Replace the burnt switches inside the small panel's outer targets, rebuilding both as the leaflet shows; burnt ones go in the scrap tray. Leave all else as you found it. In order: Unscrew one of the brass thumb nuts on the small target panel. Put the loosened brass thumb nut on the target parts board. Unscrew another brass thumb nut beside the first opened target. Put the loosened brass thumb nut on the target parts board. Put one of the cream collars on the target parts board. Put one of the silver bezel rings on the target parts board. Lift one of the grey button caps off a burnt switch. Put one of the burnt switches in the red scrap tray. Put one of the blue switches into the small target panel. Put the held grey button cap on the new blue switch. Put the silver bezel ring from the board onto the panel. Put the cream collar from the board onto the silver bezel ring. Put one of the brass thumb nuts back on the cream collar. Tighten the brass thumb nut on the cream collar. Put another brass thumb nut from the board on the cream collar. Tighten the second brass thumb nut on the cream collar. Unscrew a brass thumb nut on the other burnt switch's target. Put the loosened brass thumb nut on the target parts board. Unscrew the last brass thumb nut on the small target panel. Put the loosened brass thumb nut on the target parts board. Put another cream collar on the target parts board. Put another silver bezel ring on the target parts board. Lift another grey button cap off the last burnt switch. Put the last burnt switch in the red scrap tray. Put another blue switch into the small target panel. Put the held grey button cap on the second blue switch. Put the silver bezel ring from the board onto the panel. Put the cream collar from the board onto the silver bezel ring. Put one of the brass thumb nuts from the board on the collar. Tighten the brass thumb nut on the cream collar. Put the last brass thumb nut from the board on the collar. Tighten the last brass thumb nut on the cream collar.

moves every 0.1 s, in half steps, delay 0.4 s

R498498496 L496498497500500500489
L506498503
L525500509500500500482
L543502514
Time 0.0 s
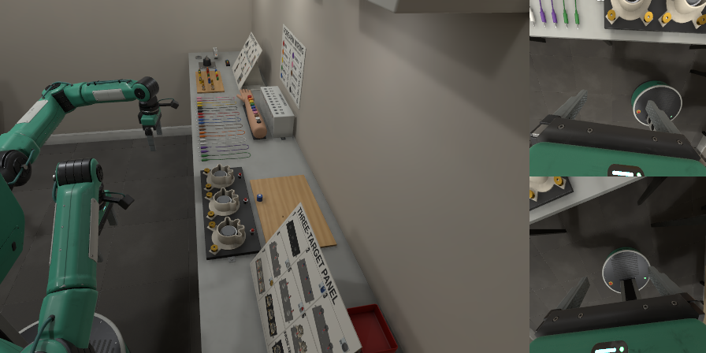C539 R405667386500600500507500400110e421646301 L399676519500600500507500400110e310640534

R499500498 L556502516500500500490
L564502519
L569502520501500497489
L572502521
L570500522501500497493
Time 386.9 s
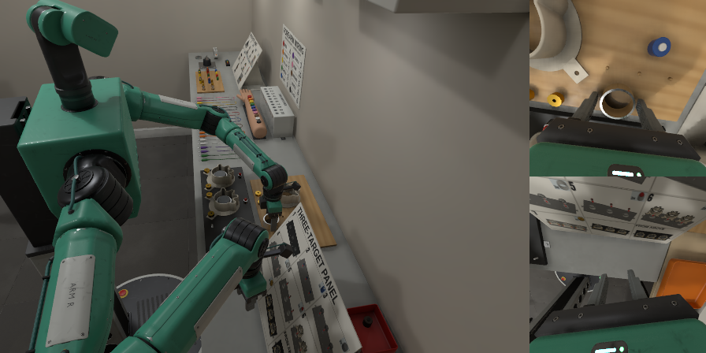C539 R496679355500600500549500413036e447621276 L514724461500600500520500402072e454657532

L451458476500500500497e502484508
L431476468500500500507
L419492466
L413500462
L413500462500500500497
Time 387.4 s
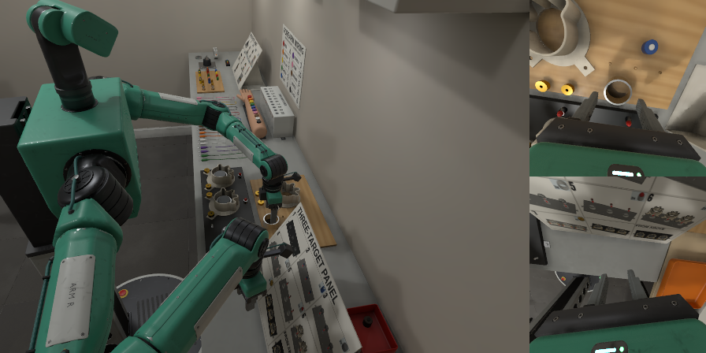C539 R496679355500600500549500413036e447621276 L511711460500600500521500402072e455651535

L414498461500500500507e498514492
L420498463e501512488
L433506467
L448518473
L468526485
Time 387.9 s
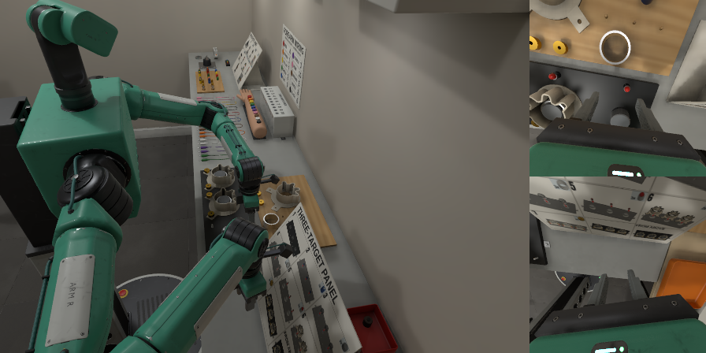C539 R496679355500600500549500413036e447621276 L490710450501600500521500402066e453655535

L485526497
L496516500
hold
L498498501
hold
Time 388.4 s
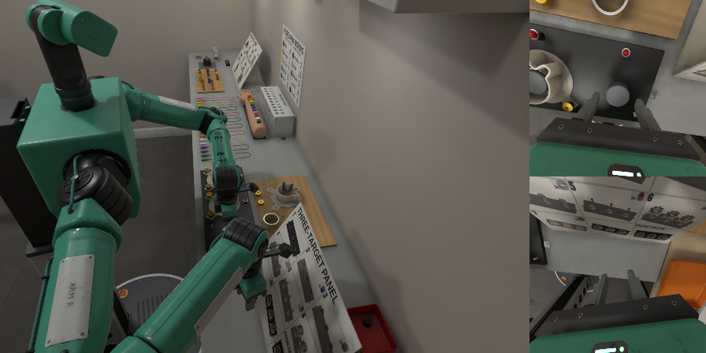C539 R496679355500600500549500413036e447621276 L476714443500600500521500402066e452660533

L498500501
L496506502
L496512502
L496516502
L496518500
L497518499
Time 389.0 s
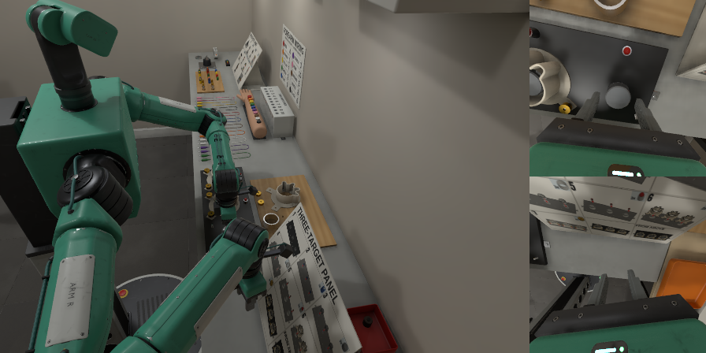C539 R496679355500600500549500413036e447621276 L476716443500600500521500402066e452661533

L498516501
hold
L498502501
hold
hold
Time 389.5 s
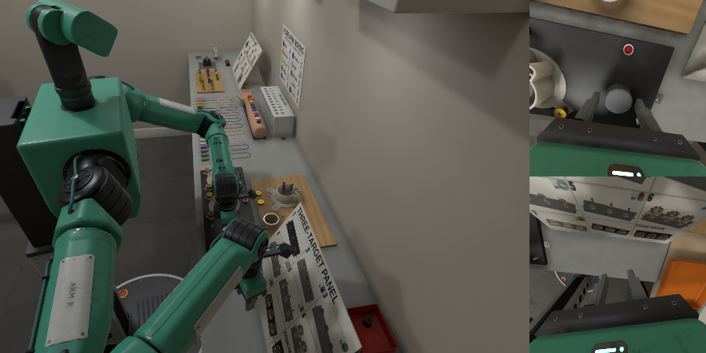C539 R496679355500600500549500413036e447621276 L476721443500600500521500402066e450663532

L498498501500500500492
L497500499
hold
hold
L496498502500500500460
L496498502500500500460
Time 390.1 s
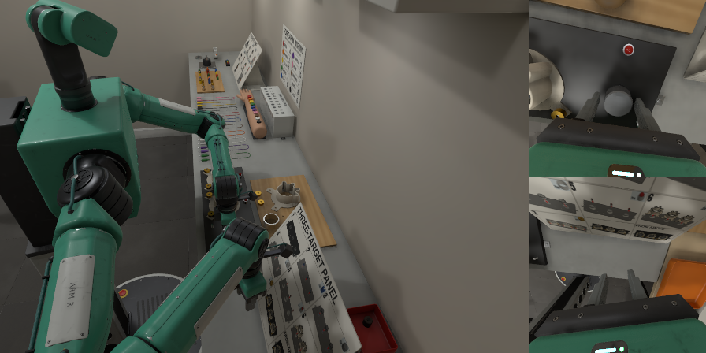C539 R496679355500600500549500413036e447621276 L476721443500600500521500402058e450664532

L497498499500500500490
L497498499500500500490
L497498499500500500490
hold
hold
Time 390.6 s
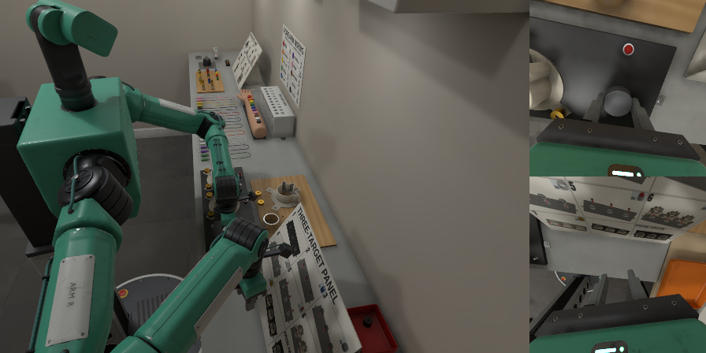C539 R496679355500600500549500413036e447621276 L476722443500600500521500402049e450664532

hold
L497492504
L497488504
L496490502
hold
hold
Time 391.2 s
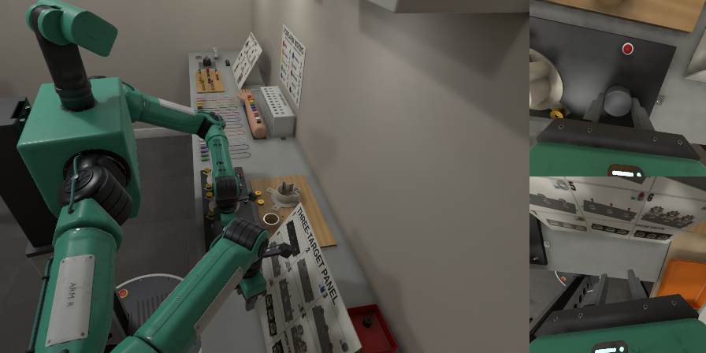C539 R496679355500600500549500413036e447621276 L476722443500600500521500402049e450664532

hold
L498484501
L496468502
L496450502e513474504
L497438506e515466508
L493432522
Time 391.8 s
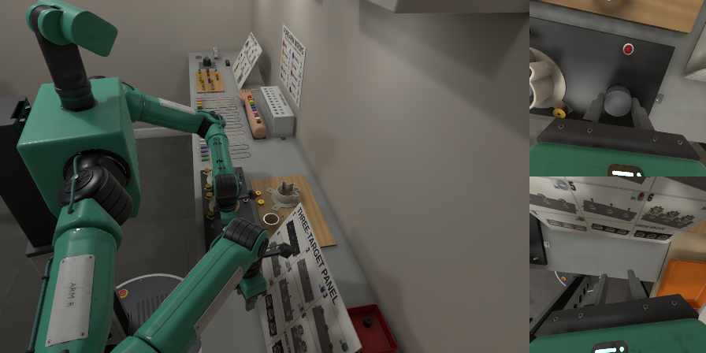C539 R496679355500600500549500413036e447621276 L476720443500600500521500402049e451663532

L488438542
L480462567
L477484586
L476496593
L476498592
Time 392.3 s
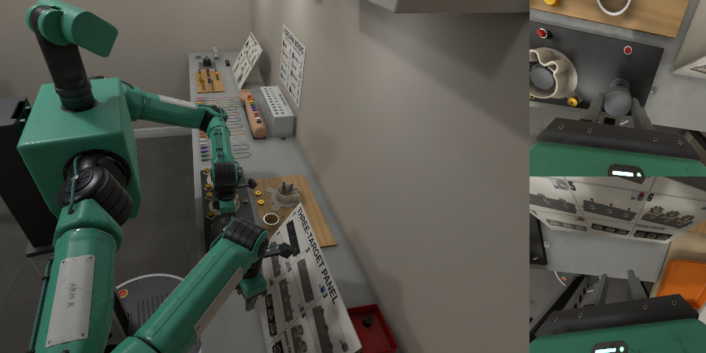C539 R496679354500600500549500413036e447621276 L475705446500600500521500402049e452655538

L476500592e436480576
L478502592e431476574
L479502594
L479502594
L478502592
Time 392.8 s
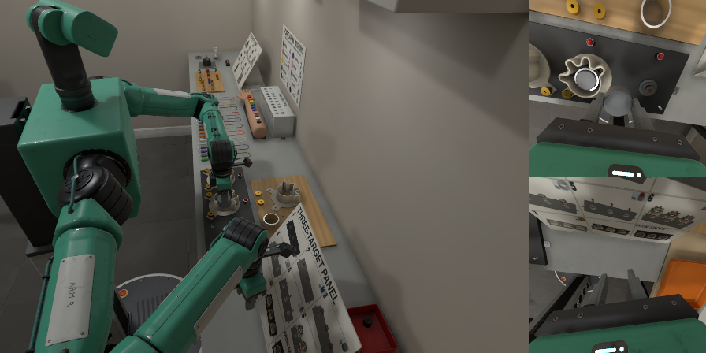C539 R496679355500600500549500413036e447621276 L469702469500600500521500402049e437651558

L480502592
L479500590
L477498586
L479498576
L483500567e440474527
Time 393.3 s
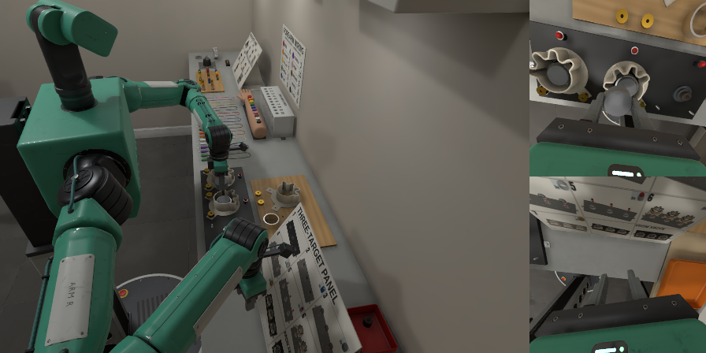C539 R496679355500600500549500413036e447621276 L465703491500600500521500402049e420646572

L487498552
L492496536
L495496521
hold
hold
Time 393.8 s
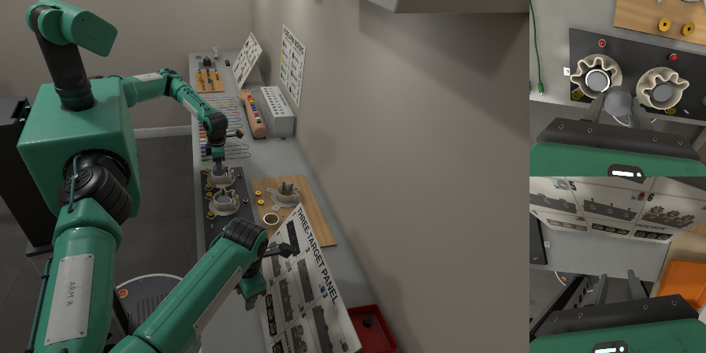C539 R496679355500600500549500413036e447621276 L460703513500600500521500402049e399640582

hold
hold
hold
hold
hold
R494500514
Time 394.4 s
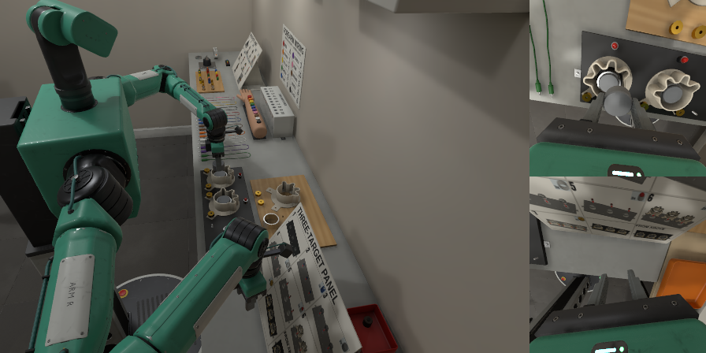C539 R496679355500600500549500413036e447621276 L459702518500600500521500402049e395638584

R492500531
R486502548
R484504560
R480504574
R478504584
R478506588
R477506591e606468573
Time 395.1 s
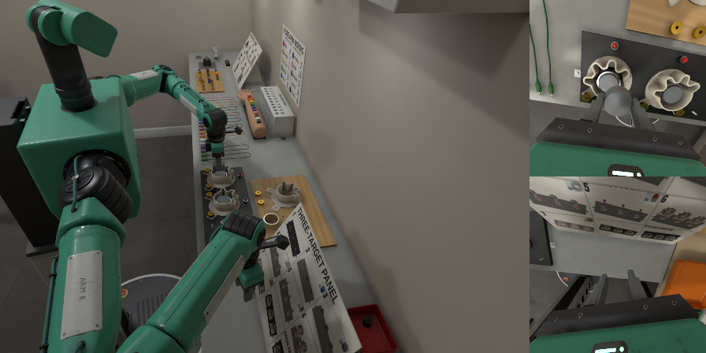C539 R495679362500600500549500413036e453619278 L459702517500600500521500402049e395638584

R476506589
R477504586
R476506589
R477508591
R477510595
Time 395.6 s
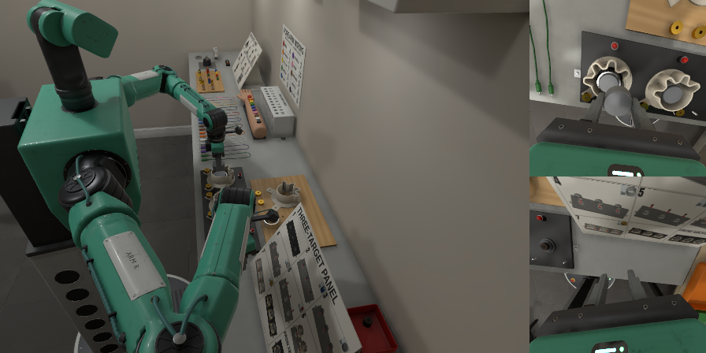C539 R489681385500600499549500413036e478612292 L459703517500600500521500402049e395638584

R474512597e574492621
R472510593
R475508590502500499504
R479514585
R482524582
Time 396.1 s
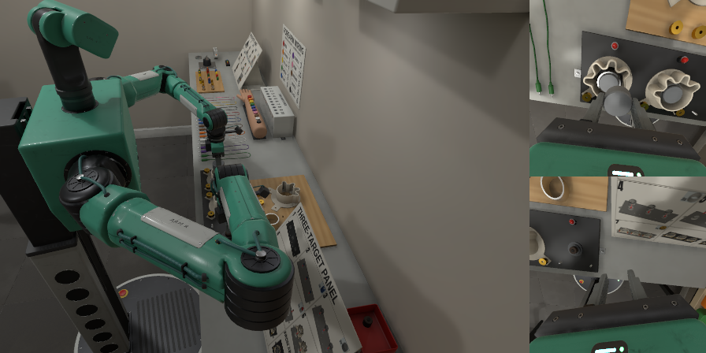C539 R484684410500600500549500413036e503607319 L459702518500600500521500402049e395638584

R483540576e524526598
R483556567e517536588
R487570549e511546569 Le502500499
R492576531500500500503 L498498496
R497572511
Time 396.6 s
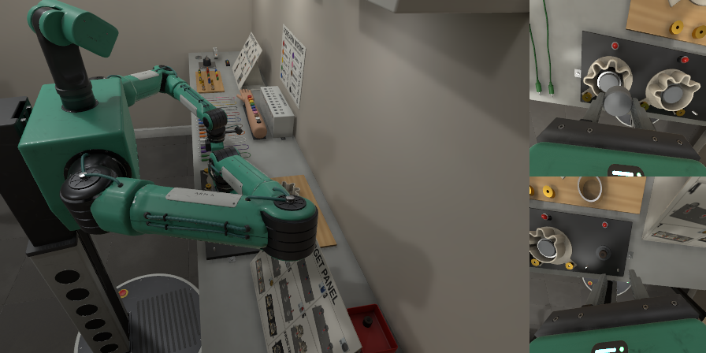C539 R478689434500600500549500413040e516609350 L459703518500600500521500402049e395638584

R497564499503500501495
R501546497
R501534497
R499516498
hold
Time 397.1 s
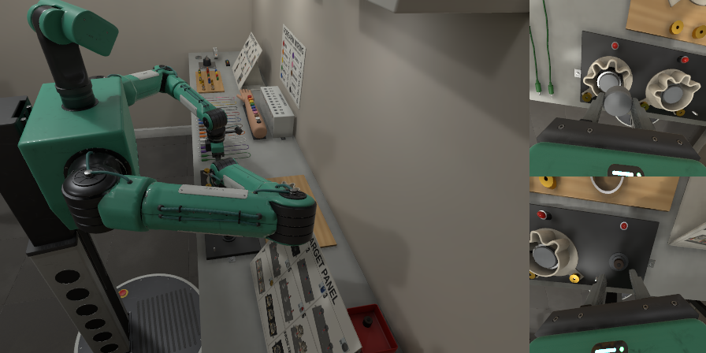C539 R476708444500600499549499413042e518620367 L459703518500600500521500402049e395638584

R499498498
L499498498
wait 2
R498508496
R498518496
R500524496
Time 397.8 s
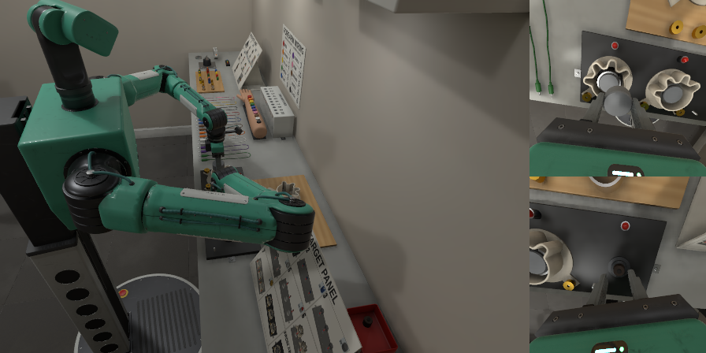C539 R476714444499600500549501413038e518626367 L459703518500600500521500402049e395638584

R500526496
R501526497
R501522497
hold
R498502496
hold
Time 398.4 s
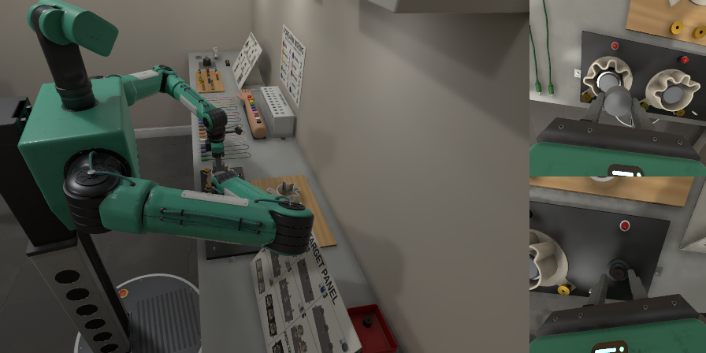C539 R476719443499600500549500413038e517629367 L459703518500600500521500402049e395638584

hold
R499498498500500500494
hold
hold
hold
R499498498499500498468
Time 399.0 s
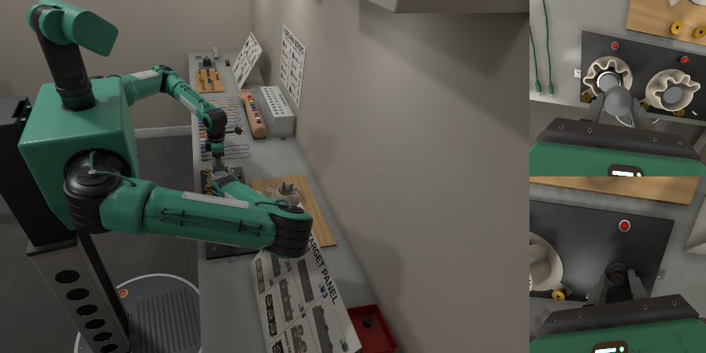C539 R476722443499600500549501413038e517631367 L459703518500600500521500402049e395638584

hold
hold
hold
hold
hold
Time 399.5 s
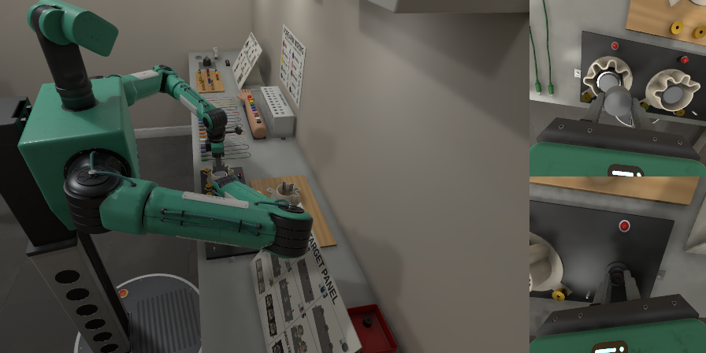C539 R476722443500600500549500413022e517631368 L459703518500600500521500402049e395638584

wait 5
R498500496
hold
hold
R499490498
R499480498
R499474498
R499474498
R498472496
R496472497e503480496
R496474497e503478496
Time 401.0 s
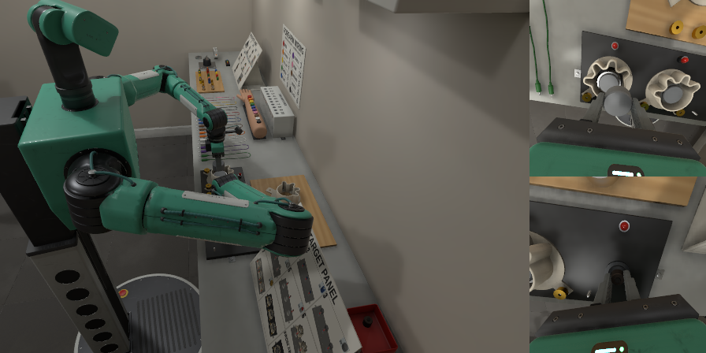C539 R476720443500600500549500413022e517630368 L459703518500600500521500402049e395638584

R498476496e503480496
R498484496
hold
hold
hold
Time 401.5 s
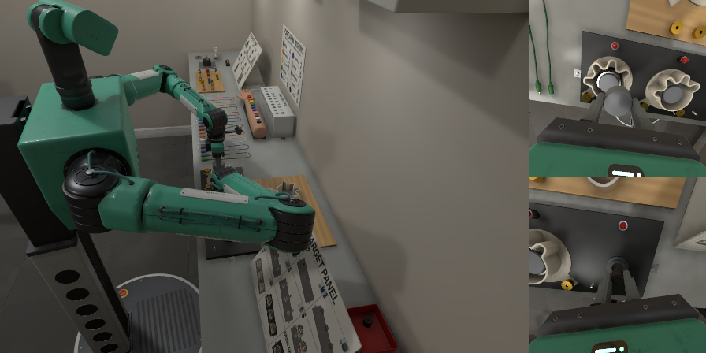C539 R476713443500600500549500413022e518625367 L459703518500600500521500402049e395638584

R502484499
R505464502
R509446504
R511436508
R521426514
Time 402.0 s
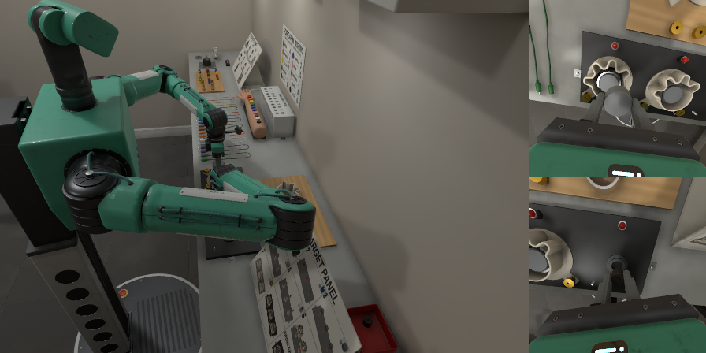C539 R476711442500600500549500413022e518623367 L459703518500600500521500402049e395638584

R531424520
R547430530
R560440537
R573456541e499476512
R581472539e500484513
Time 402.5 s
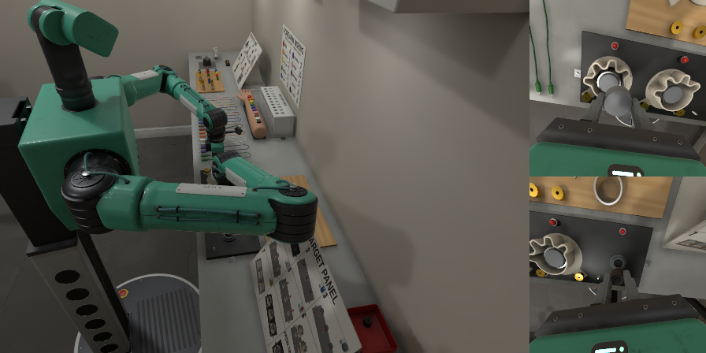C539 R479697445500600500549500413022e518615365 L459703518500600500521500402049e395638584

R589480537e500494513
R591484532502500499500e500500513
R592488529e500504518
R591492527e501506524
R592498524e501510524
